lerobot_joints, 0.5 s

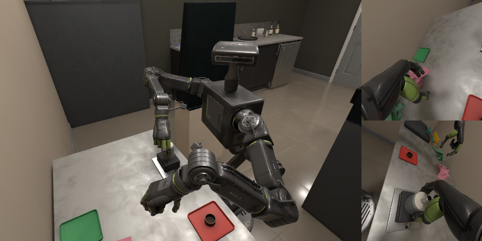R joints 104 27 -94 117 -88 51 -162, 365 52 935, 0 0 -100, 27 96 0, 54, tips 15 11 124, 24 81 125, 6 80 125, -10 40 66, -21 39 60. L joints 55 65 -18 98 84 -93 -6, 471 385 999, 0 0 -100, -89 47 0, 50, tips 16 -14 124, 24 -80 125, 6 -80 125, -10 -40 66, -22 -39 60. Torso joints 316. Base. Camera 542 741 1523, -29 -80 -53, -94 34 -1
{"right_j1.pos": 104.5, "right_j2.pos": 27.0, "right_j3.pos": -94.3, "right_j4.pos": 116.6, "right_j5.pos": -88.5, "right_j6.pos": 50.9, "right_j7.pos": -161.5, "right_grip.pos": 57, "right_thumb_x.pos": 15.2, "right_thumb_y.pos": 11.4, "right_thumb_z.pos": 124.4, "right_index_x.pos": 24.0, "right_index_y.pos": 81.5, "right_index_z.pos": 125.3, "right_middle_x.pos": 6.4, "right_middle_y.pos": 80.4, "right_middle_z.pos": 125.4, "right_ring_x.pos": -9.8, "right_ring_y.pos": 40.0, "right_ring_z.pos": 65.8, "right_little_x.pos": -21.4, "right_little_y.pos": 39.4, "right_little_z.pos": 59.8, "left_j1.pos": 54.7, "left_j2.pos": 65.3, "left_j3.pos": -17.8, "left_j4.pos": 98.5, "left_j5.pos": 83.6, "left_j6.pos": -93.3, "left_j7.pos": -5.9, "left_grip.pos": 52, "left_thumb_x.pos": 15.6, "left_thumb_y.pos": -14.3, "left_thumb_z.pos": 124.3, "left_index_x.pos": 23.7, "left_index_y.pos": -79.8, "left_index_z.pos": 125.0, "left_middle_x.pos": 5.9, "left_middle_y.pos": -79.5, "left_middle_z.pos": 125.3, "left_ring_x.pos": -10.1, "left_ring_y.pos": -39.8, "left_ring_z.pos": 66.0, "left_little_x.pos": -21.8, "left_little_y.pos": -39.0, "left_little_z.pos": 59.6, "t1.pos": 316.1, "forward.pos": 0.0, "left.pos": 0.0, "turn_left.pos": 0.0}

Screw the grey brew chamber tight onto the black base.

{"right_j1.pos": 107.8, "right_j2.pos": 25.9, "right_j3.pos": -97.0, "right_j4.pos": 120.0, "right_j5.pos": -97.1, "right_j6.pos": 51.8, "right_j7.pos": -142.0, "right_grip.pos": 39, "right_thumb_x.pos": 16.0, "right_thumb_y.pos": 27.7, "right_thumb_z.pos": 123.3, "right_index_x.pos": 23.6, "right_index_y.pos": 70.6, "right_index_z.pos": 124.6, "right_middle_x.pos": 6.4, "right_middle_y.pos": 72.6, "right_middle_z.pos": 124.2, "right_ring_x.pos": -9.7, "right_ring_y.pos": 40.0, "right_ring_z.pos": 60.4, "right_little_x.pos": -20.4, "right_little_y.pos": 40.4, "right_little_z.pos": 55.3, "left_j1.pos": 54.6, "left_j2.pos": 65.4, "left_j3.pos": -17.8, "left_j4.pos": 98.5, "left_j5.pos": 83.6, "left_j6.pos": -93.2, "left_j7.pos": -5.9, "left_grip.pos": 53, "left_thumb_x.pos": 15.6, "left_thumb_y.pos": -14.2, "left_thumb_z.pos": 124.3, "left_index_x.pos": 23.7, "left_index_y.pos": -79.8, "left_index_z.pos": 125.0, "left_middle_x.pos": 5.8, "left_middle_y.pos": -79.4, "left_middle_z.pos": 125.3, "left_ring_x.pos": -10.2, "left_ring_y.pos": -40.1, "left_ring_z.pos": 65.6, "left_little_x.pos": -21.7, "left_little_y.pos": -39.8, "left_little_z.pos": 58.7, "t1.pos": 316.4, "forward.pos": 0.0, "left.pos": -0.1, "turn_left.pos": 0.0}
